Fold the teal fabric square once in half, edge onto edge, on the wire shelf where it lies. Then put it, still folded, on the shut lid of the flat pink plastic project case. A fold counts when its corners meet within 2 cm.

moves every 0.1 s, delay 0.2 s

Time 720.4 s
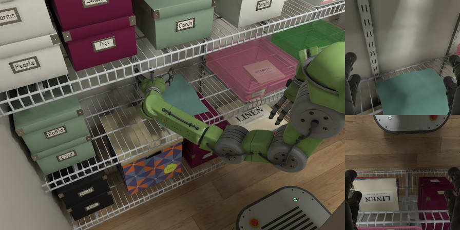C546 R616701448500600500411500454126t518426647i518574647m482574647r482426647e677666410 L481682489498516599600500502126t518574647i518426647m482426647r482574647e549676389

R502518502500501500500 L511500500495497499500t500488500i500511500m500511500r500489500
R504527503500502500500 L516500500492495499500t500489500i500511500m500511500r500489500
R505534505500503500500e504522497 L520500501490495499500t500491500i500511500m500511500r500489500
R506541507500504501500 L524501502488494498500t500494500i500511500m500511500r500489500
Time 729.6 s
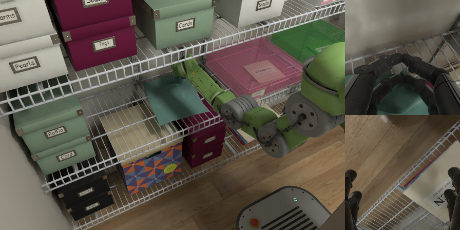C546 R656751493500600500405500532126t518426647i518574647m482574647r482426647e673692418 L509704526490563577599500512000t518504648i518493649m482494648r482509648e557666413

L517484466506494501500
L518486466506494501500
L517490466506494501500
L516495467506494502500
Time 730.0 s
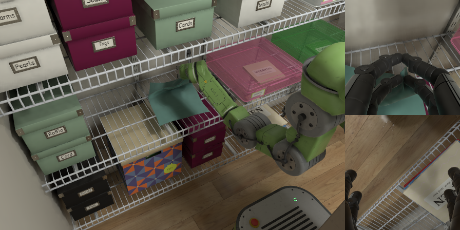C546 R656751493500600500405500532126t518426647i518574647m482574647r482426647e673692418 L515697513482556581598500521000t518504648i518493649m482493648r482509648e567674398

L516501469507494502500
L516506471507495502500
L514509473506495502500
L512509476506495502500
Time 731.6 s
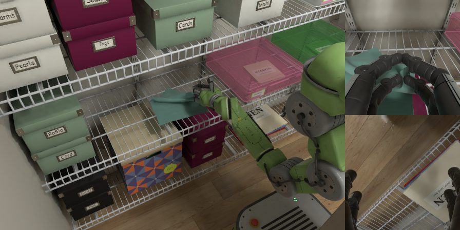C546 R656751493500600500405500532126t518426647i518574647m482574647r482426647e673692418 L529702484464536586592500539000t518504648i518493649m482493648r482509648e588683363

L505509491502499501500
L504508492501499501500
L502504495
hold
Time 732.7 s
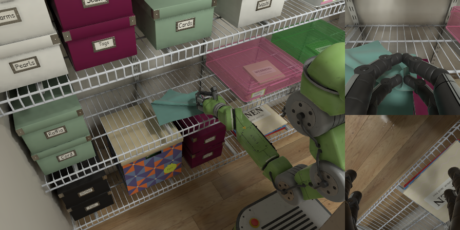C546 R656751493500600500405500532126t518426647i518574647m482574647r482426647e673692418 L531707479461534586591500541000t518505648i518493648m482493648r482509647e591684357

Li500492500m500493500
hold
hold
Le500504500
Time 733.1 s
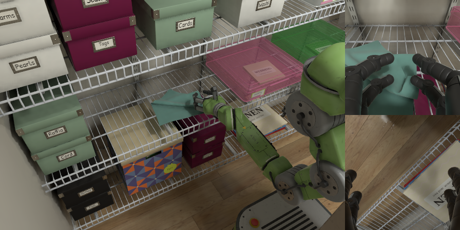C546 R656751493500600500405500532126t518426647i518574647m482574647r482426647e673692418 L531707479461534586591500541027t518522647i518479646m482479647r482521646e591684357

hold
hold
L500496500500500499500
L500488500497500498500
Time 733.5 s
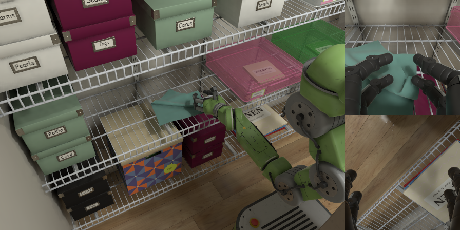C546 R656751493500600500405500532126t518426647i518574647m482574647r482426647e673693418 L531707479461534586591500541028t518522647i518478646m482478647r482522646e591685357

L498480502494500497500
L491478507491501496500
L482481513488502495500
L474488520487504495500
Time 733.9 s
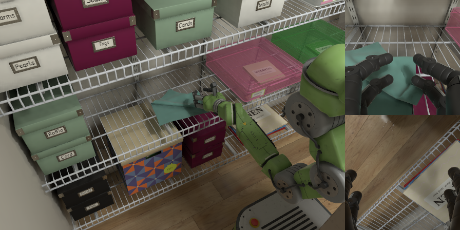C546 R656751493500600500405500532126t518426647i518574647m482574647r482426647e673692418 L531703479463539584591499541028t518522647i518478646m482478647r482522646e590683359

L468494524486506495500
L464496526486506495500
L501498500500500500500
hold
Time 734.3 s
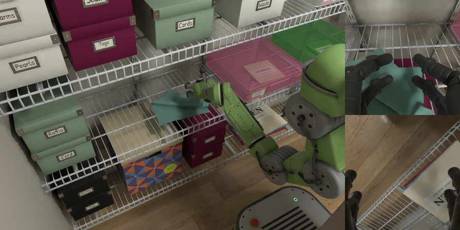C546 R656751493500600500405500532126t518426647i518574647m482574647r482426647e673692418 L524699485468552579593500537028t518522647i518478646m482478647r482522646e583680371

L500499500
hold
hold
hold
Re500499500 Le499511501
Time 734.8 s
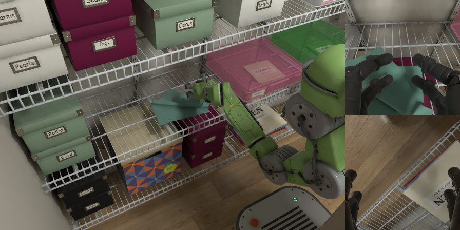C546 R656751493500600500405500532126t518426647i518574647m482574647r482426647e673692418 L524699485468553579593500537028t518522647i518478646m482478647r482522646e583680372

hold
hold
hold
hold
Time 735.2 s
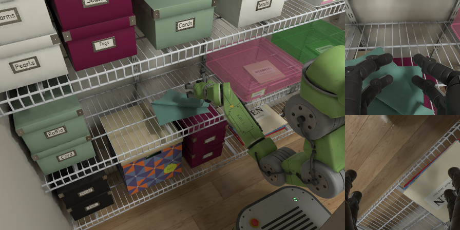C546 R656751493500600500405500532126t518426647i518574647m482574647r482426647e673692418 L524698486468553579593500537028t518522647i518478646m482478647r482522646e583683372

hold
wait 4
Re500494500 L494499504498501499500e495492508
L487498509495502499500
L482498513493504498500
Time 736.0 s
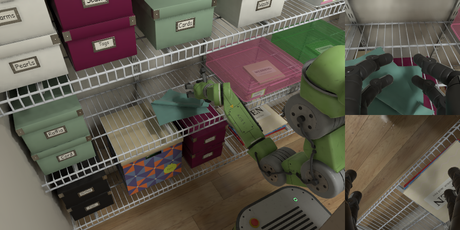C546 R656751493500600500405500532126t518426647i518574647m482574647r482426647e673692418 L524699486469553579593500537028t518522647i518478646m482478647r482522646e583683372

L478499515492504497500
L474498518490504496500
L471501518488504496500
L470505516488503496500
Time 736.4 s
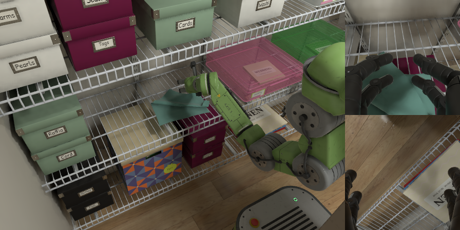C546 R656751493500600500405500532126t518426647i518574647m482574647r482426647e673691418 L515699492475562574595500532028t518522647i518478646m482478647r482522646e575678382

L471508513489502496500
L476509510490501497500
L480510507491500498500
L485508505493500498500
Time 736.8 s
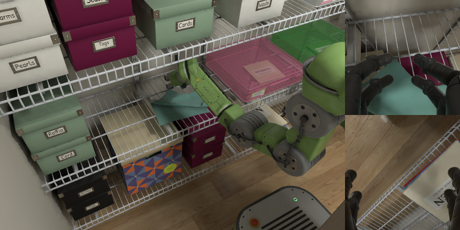C546 R656751493500600500405500532126t518426647i518574647m482574647r482426647e673691418 L502702499482576563596500528028t518522647i518478646m482478647r482522646e562670399

L490505503496500499500
L495502501498499500500
hold
hold
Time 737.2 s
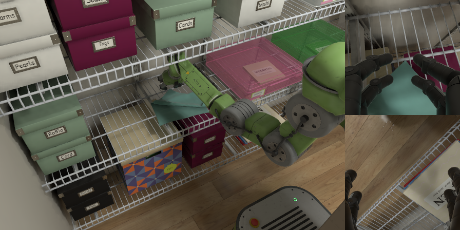C546 R656751493500600500405500532126t518426647i518574647m482574647r482426647e673691418 L496706501484582556596500527028t518522647i518478646m482478647r482522646e555664406

hold
hold
R500497500 L500500499
R500494500e500494501 Le499497501
R501490499e500490500 Le500493501
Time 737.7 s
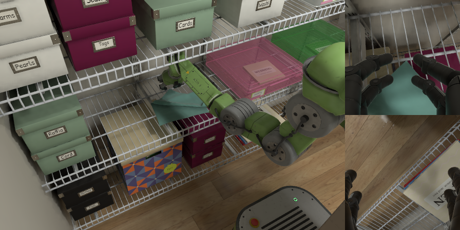C546 R656751493500600500405500532126t518426647i518574647m482574647r482426647e673691418 L496706501484582555596500528028t518522647i518478646m482478647r482522646e554664407

R501487499e500487500 Le500490500
R500485499e500485501 L501501499e500490500
R500482500e500483501 Le500490500
R500481500e500484501 Le500490501
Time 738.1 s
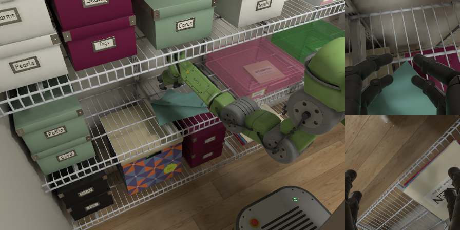C546 R656747493500600500405500532126t518426647i518574647m482574647r482426647e673687418 L496706501484582555596500528028t518522647i518478646m482478647r482522646e554661407

R501480500e500485501 Le500490501
R500482499e500485501 Le500490501
R500485499e500485500 Le500489500
R500486499e500485501 Le500488500
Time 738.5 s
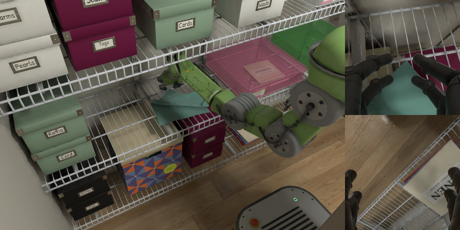C546 R656739493500600500405500532126t518426647i518574647m482574647r482426647e673680418 L496706501484582555596500528028t518522647i518478646m482478647r482522646e555657406

R500486500e500485501 L501499499e500489501
R500487500e500486501 Le500490501
R501490499e500488500 L501498500500501500500e499490501
R501494499e500491500 Le499492501
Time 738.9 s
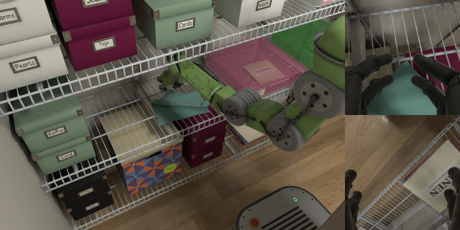C546 R656732493500600500405500532126t518426647i518574647m482574647r482426647e673673418 L496706501484582555596500528028t518522647i518478646m482478647r482522646e555652406

Re500495500 Le500496500
hold
L500499499
hold
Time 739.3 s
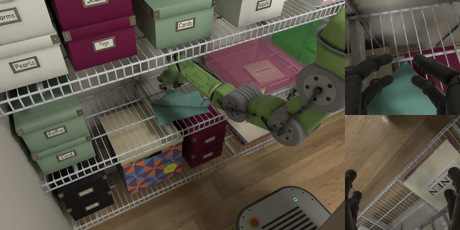C546 R656730493500600500405500532126t518426647i518574647m482574647r482426647e673669418 L496706502484582555596500527028t518522647i518478646m482478647r482522646e554649407

hold
L503506501500501500500
L505513502500502500500
L505515503500502500500
L505513502500502501500
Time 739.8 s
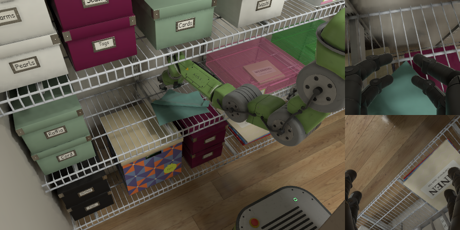C546 R656730493500600500405500532126t518426647i518574647m482574647r482426647e673669418 L497707502485582555596500527028t518522647i518478646m482478647r482522646e554649407

L503506501
L501501499500501500500
hold
hold
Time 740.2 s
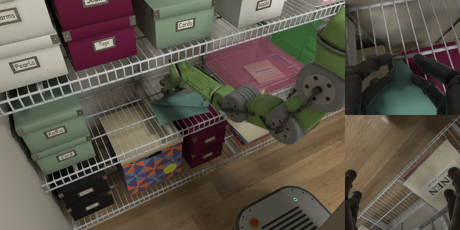C546 R656730493500600500405500532126t518426647i518574647m482574647r482426647e673669418 L498713503486582556597500524028t518522647i518478646m482478647r482522646e554650408

hold
L500500499
L501501499
L501501500
L501502500
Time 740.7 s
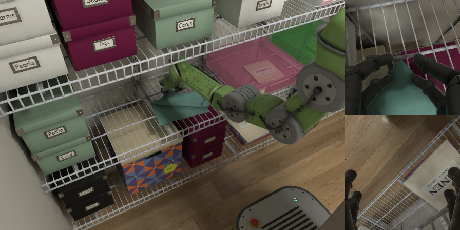C546 R656730493500600500405500532126t518426647i518574647m482574647r482426647e673669418 L498713503486582556597500524028t518522647i518478646m482478647r482522646e554650408

L500502499
hold
L501502499
L501503499
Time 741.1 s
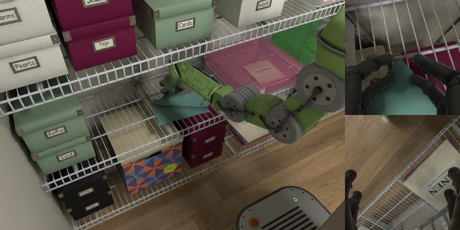C546 R656730493500600500405500532126t518426647i518574647m482574647r482426647e673669418 L498714503486582556597500524028t518522647i518478646m482478647r482522646e554650408

hold
hold
Lt500494500i500505500m500505500r500496501
hold
Lt500494499i500505500m500505500r500496500
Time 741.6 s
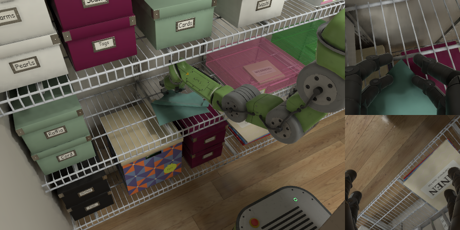C546 R656730493500600500405500532126t518426647i518574647m482574647r482426647e673669418 L498714503486582556597500524028t518522647i518478646m482478647r482522646e554650408

Lt500494500i500505500m500505500r500495500
Lt500495500i500505500m500505500r500494500
Lt500495500i500505500m500505500
Lt500495500i500505500m500505500r500495500
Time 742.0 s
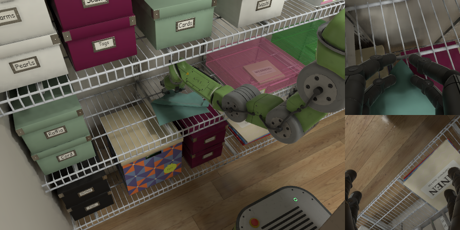C546 R657730493500600500405500532126t518426647i518574647m482574647r482426647e673669418 L498714503486582556597500524015t518515647i518484647m482484647r482520647e554650408

Lt500495500i500505500m500505500r500495500
Lt500495500i500505500m500505500r500495500
Lt500495500i500505500m500505500r500495500
Lt500495500i500505500m500505500r500495500
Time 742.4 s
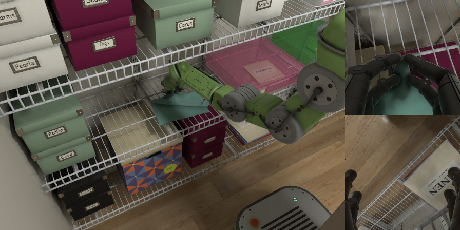C546 R656730493500600500405500532126t518426647i518574647m482574647r482426647e673669418 L498714503486582556597500524002t518508647i518490647m482489647r482515647e554650408

Lt500494500i500506500m500506500r500494500
Lt500495499i500508499m500506500r500494500
Lm500506499r500494499
Li500506498m500503499r500497499
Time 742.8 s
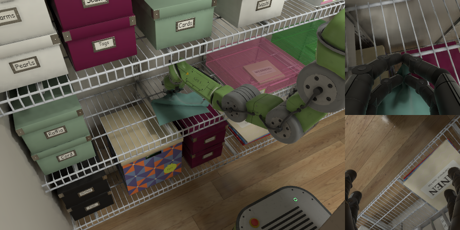C546 R656730493500600500405500532126t518426647i518574647m482574647r482426647e673669418 L498714503486582556597500524000t518504648i518492648m482494647r482511647e554650408

Lt500492496i500511495m500508496r500491496
Lt500491496i500513494m500510495r500490496
L500499499t500491496
L500494495502500500500
L500488491506501501500
L500481486508502502500
L499477482509502502500
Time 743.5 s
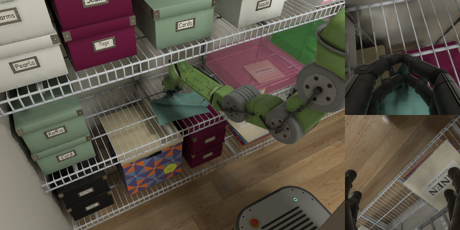C546 R656730493500600500405500532126t518426647i518574647m482574647r482426647e673669418 L498713502486581556597500524000t518504648i518493649m482495648r482511647e554651407

L498477479511503502500
L497479475512504502500
L496481470514504502500
L496482467516504503500
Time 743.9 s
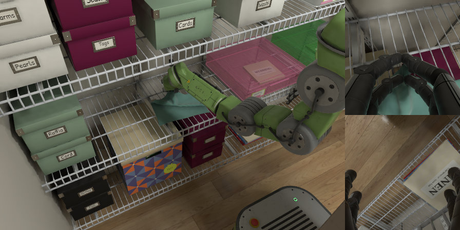C546 R656729493500600500405500532126t518426647i518574647m482574647r482426647e673669418 L498704495486572568598500521000t518504648i518493649m482495648r482511647e559655396

L496489465516505503500
L496498465515505502500
L496506468513505501500
L496511471511504501500
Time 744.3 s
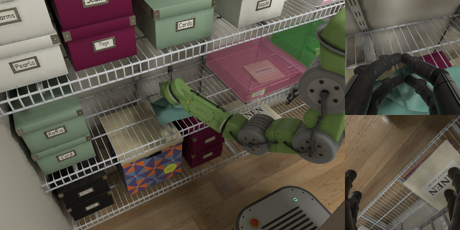C546 R656729493500600500405500532126t518426647i518574647m482574647r482426647e673669418 L496696482488555582599500514000t518504648i518493649m482495648r482511648e565661383

L496512476509503501500
L497510482507503501500
L499505490
L501502496501500500500
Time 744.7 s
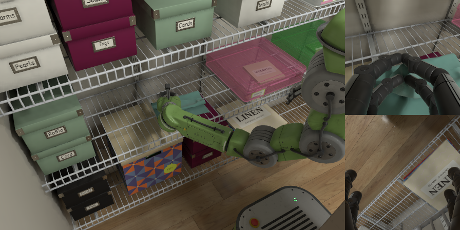C546 R656730493500600500405500532126t518426647i518574647m482574647r482426647e673669418 L494700469492541591600500509000t518504648i518493649m482495648r482511648e567665377

hold
hold
hold
L498503495501501500500
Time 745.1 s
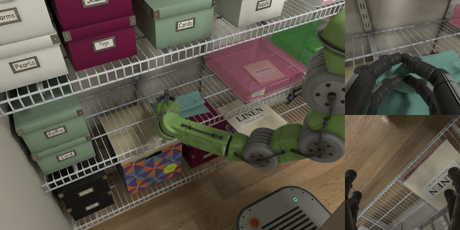C546 R656730493500600500405500532126t518426647i518574647m482574647r482426647e673669418 L494701467493537592600500507000t518504648i518493649m482495648r482511648e567666376

L497506491502502500500
L497508489502502500500
L497508489501502500500
L497508490501502500500
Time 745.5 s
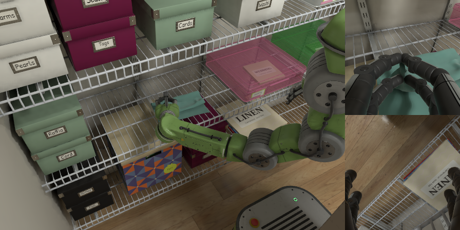C546 R656730493500600500405500532126t518426647i518574647m482574647r482426647e673669418 L493703465495536593600500506000t518504648i518493649m482495648r482511648e566666376

L497506493
L498503496501500500500
L501500498
hold
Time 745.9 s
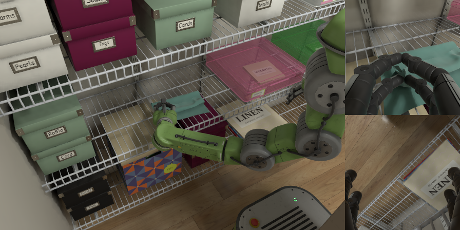C546 R656729493500600500405500532126t518426647i518574647m482574647r482426647e673669418 L491706461497535594600500503000t518504648i518493649m482495647r482511648e563667376

hold
hold
Lt500493497i500510495m500508497r500492497
Lt500504498i500500497m500497498r500500498
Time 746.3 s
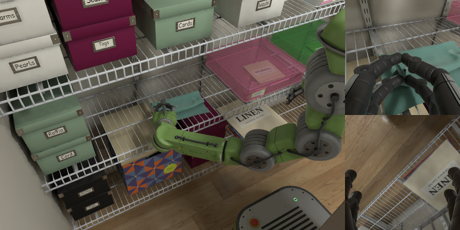C546 R656729493500600500405500532126t518426647i518574647m482574647r482426647e673669418 L491706461497534594600500503000t518504648i518493649m482495647r482511648e564667375

Lt500517499i500487498m500484499r500511499
Lt500517499i500482499m500480500r500515500
Lt500516500m500483501
Li500491500m500491500r500507500
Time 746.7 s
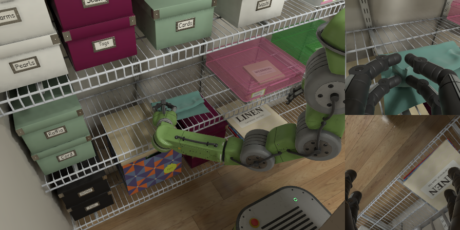C546 R656730493500600500405500532126t518426647i518574647m482574647r482426647e673669418 L491706461497534594600500503012t518515647i518487647m482487646r482516646e564667375

hold
hold
L500496500499500500500t500503500i500496500m500496500r500504500
L501490500496499500500t500509500i500491500m500491500r500509500
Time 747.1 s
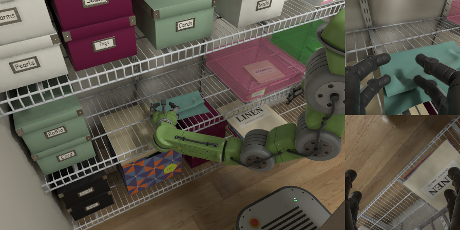C546 R656730493500600500405500532126t518426647i518574647m482574647r482426647e673669418 L491706461497534594600500503035t518526647i518475647m482474647r482526647e564667375

L503485502494497500500t500514500i500486500m500486500r500514500
L504483504492496500500t500516500i500483500m500483500r500517500
L505483506490495499500t500517500i500482500m500482500r500518500
L508486509488493498500t500517500i500482500m500482500r500518500
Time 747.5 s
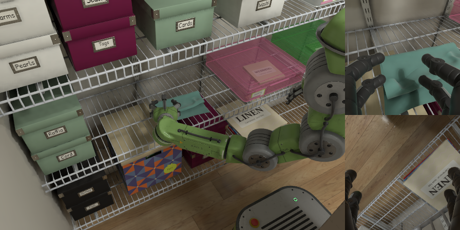C546 R656729493500600500405500532126t518426647i518574647m482574647r482426647e673669418 L492702462494541591600500506058t518537647i518464647m482464647r482536647e566666375

L511492513487492497500t500517499i500482499m500482499r500518499
L513497516487491497500t500515499i500484499m500485499r500515499
L513501518487491497500m500490500
L514502518487491497500m500495500r500505500
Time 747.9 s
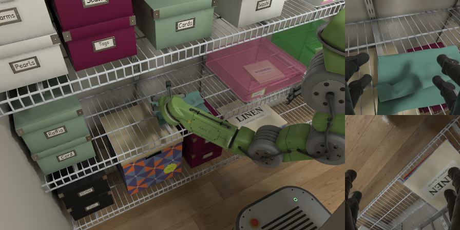C546 R656730493500600500405500532126t518426647i518574647m482574647r482426647e673669418 L496698466487557581599498517102t518560647i518441647m482441647r482559647e570663376

L514502517487491497500t500501500
L513503516488492497500
L511502514490493497500
L509501512491494497500
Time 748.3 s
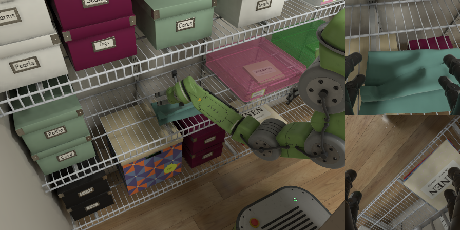C546 R656730493500600500405500532126t518426647i518574647m482574647r482426647e673669418 L501700474480572566595499531116t518566646i518434646m482434647r482566647e571660380

L507501509493495498500
L506501507495497499500
L504500504497498499500
L502499501
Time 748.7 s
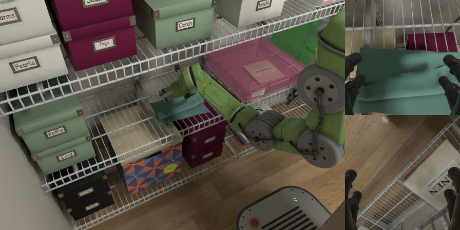C546 R656730493500600500405500532126t518426647i518574647m482574647r482426647e673669418 L505702478477581555592500539116t518566646i518434646m482434647r482566647e570657386

hold
hold
L499506506497501499500
L497513512493502498500
